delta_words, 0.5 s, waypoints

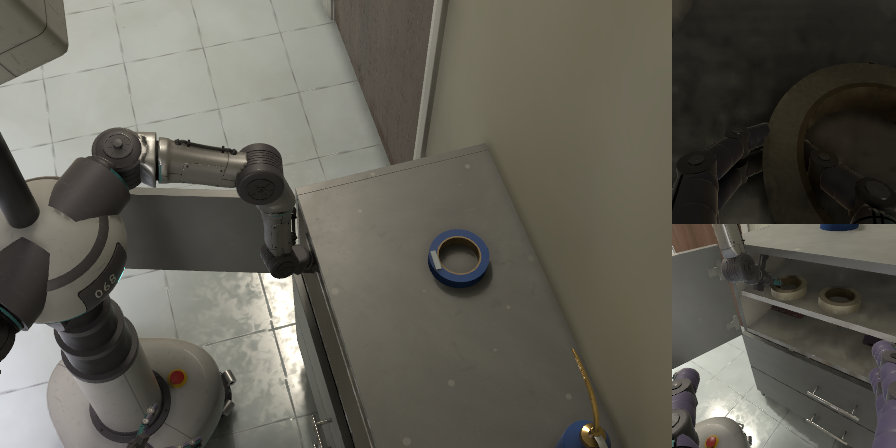R -259 1508 506, 59 32 74, 78 -2 -62, 83, tips 0 -50 96, 8 49 97, -8 49 97. L 35 1690 910, 79 56 24, 28 1 -96, 9, tips 0 10 94, 8 -10 97, -8 -11 96. Camera 2358, 0 86 51, 100 0 0

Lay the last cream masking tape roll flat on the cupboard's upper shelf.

R right 0 L right 3 down 4 tipaway 0 close 1t500501500i500499500m500500501
